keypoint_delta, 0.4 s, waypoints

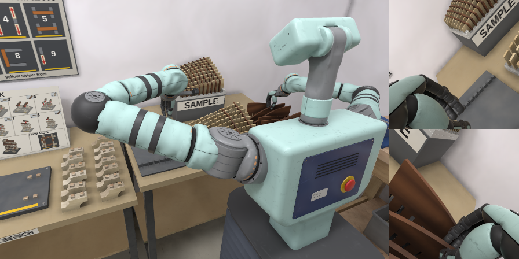R 424 558 1172, -2 100 4, -35 -4 94, 6, tips 13 30 104, 18 49 105, 3 49 105. L -82 437 813, 0 100 1, 40 1 -92, 12, tips 13 -27 105, 18 -51 105, 3 -52 105. Base. Camera 658, 2 52 85, 100 -4 0

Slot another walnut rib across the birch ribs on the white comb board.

R500501500499500505502500496t500504500i500496500m500496500 L500500500502500496498500504t500500500m500500500 B500500500
